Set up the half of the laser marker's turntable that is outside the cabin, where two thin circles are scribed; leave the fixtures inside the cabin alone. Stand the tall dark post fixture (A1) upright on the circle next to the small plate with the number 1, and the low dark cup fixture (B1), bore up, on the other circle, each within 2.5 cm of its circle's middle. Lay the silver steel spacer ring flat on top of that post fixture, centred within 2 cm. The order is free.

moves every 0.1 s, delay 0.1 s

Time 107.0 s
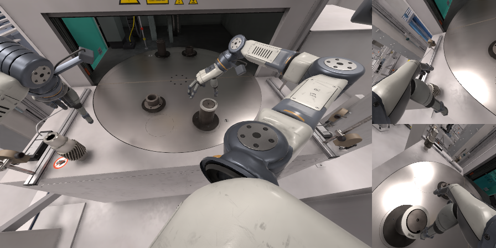C553 R515590366499600500400499495096t515488623i523604625m506606625r490540566l478539560e575538314 L411570322500600499576500436096t515512623i521394624m504394625r487393622l472396602e409539243

R468503514500510500500
R467504513500511500500
R466503513501511500500
R465502514501511500500
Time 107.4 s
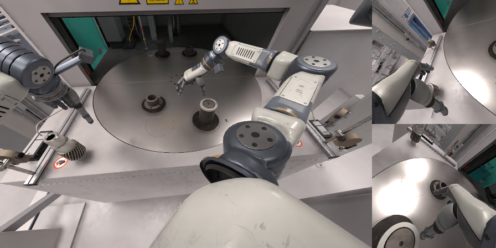C553 R501592371499600500400499510096t515488623i523604625m506606625r490540566l478539560e568540321 L411570322500600499576500436096t515512623i521394624m504394625r487393622l472396602e409539243

R466502515500511500500
R467503515500511500500
R467503514500511500500
R468502513501511501500
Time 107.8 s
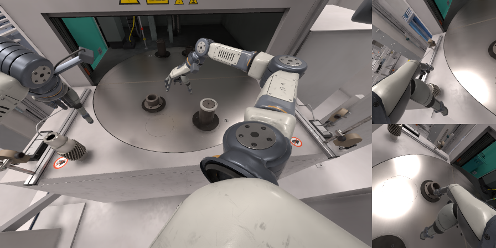C553 R486593378500600500404500526096t515488623i523604625m506606625r490540566l478539560e559543328 L411570322500600499576500436096t515512623i521394624m504394625r487393622l472396602e409539243

R467502513501511500500
R466502514500511500500e472502513
R465502513500511500500e469501512
R466501512501511500500
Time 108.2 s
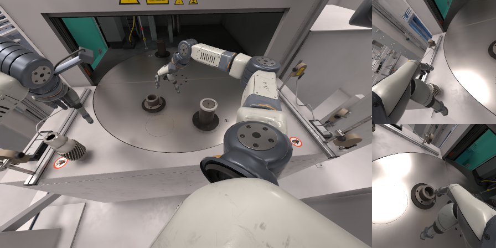C553 R472594384500600499409500542096t515488623i523604625m506606625r490540566l478539560e547546334 L411570322500600499576500436096t515512623i521394624m504394625r487393622l472396602e409539243

R468503511501511500500
R470503511501510500500
R472505511500509500500
R475508510500508500500
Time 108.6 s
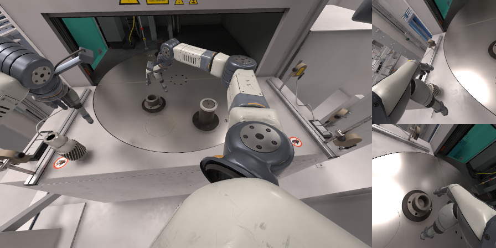C553 R457595389500600500417500556096t515488623i523604625m506606625r490540566l478539560e533547338 L411571322500600499576500436096t515512623i521394624m504394625r487393622l472396602e409539243

R479512508501506500500
R483515506501504500500
R488517505
R493517503
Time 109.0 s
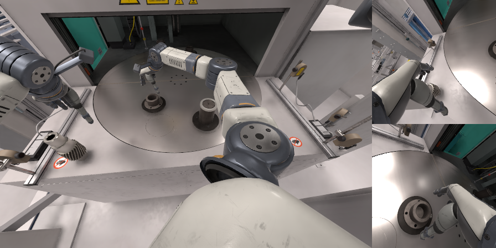C553 R448600393500600500423500564096t515488623i523604625m506606625r490540566l478539560e522550339 L411571322500600499576500436096t515512623i521394624m504394625r487393622l472396602e409539243

R497515502
R499512501
R499508500
R499505500
